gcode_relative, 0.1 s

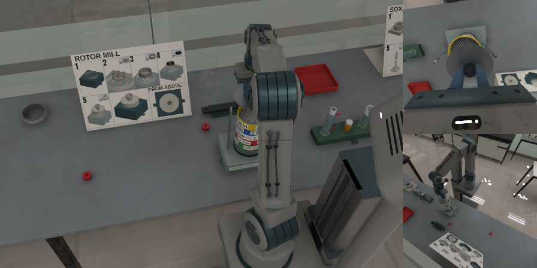R -5 -432 311, 0 0 -100, 100 -2 0, 25. Base. Camera 333 424 1238, -12 -61 -78, -98 20 0

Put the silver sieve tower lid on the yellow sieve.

G91 G1 X-3.9 Y-1.0 Z-12.2 A-0.1 B0.1 C0.6 S0.2
